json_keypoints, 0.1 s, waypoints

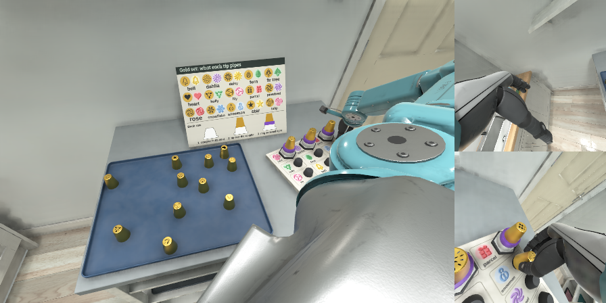R 121 -788 879, 0 0 -100, -10 -99 0, 22, tips 15 26 124, 21 62 126, 4 64 125. L 520 226 1426, 0 0 -100, -100 0 0, 96, tips 15 12 123, 21 -106 124, 4 -106 125. Base. Head -52 46. Camera 104 -63 1404, 43 -55 -72, -79 -62 0
{"right": {"points": [121.3, -788.7, 999.2, 123.3, -767.6, 879.2, 118.9, -809.4, 879.1], "thumb": [14.7, 25.7, 124.5], "index": [21.3, 61.8, 125.6], "middle": [4.0, 63.7, 125.3]}, "left": {"points": [520.8, 225.8, 1546.5, 462.4, 225.9, 1426.7, 578.4, 225.8, 1426.3], "thumb": [15.2, 12.0, 123.1], "index": [21.2, -105.7, 124.2], "middle": [4.1, -106.2, 125.3]}, "base": [0.0, 0.0, 0.000], "head": [-0.907, 0.803]}

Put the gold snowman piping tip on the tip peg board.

{"right": {"points": [121.4, -788.2, 994.6, 122.5, -774.5, 874.6, 119.6, -801.7, 874.6], "thumb": [16.1, 37.6, 122.1], "index": [20.6, 52.1, 122.6], "middle": [4.1, 61.6, 124.1]}, "left": {"points": [520.3, 225.8, 1546.0, 462.2, 225.8, 1426.1, 578.2, 225.8, 1426.0]}, "base": [0.0, 0.0, 0.001]}
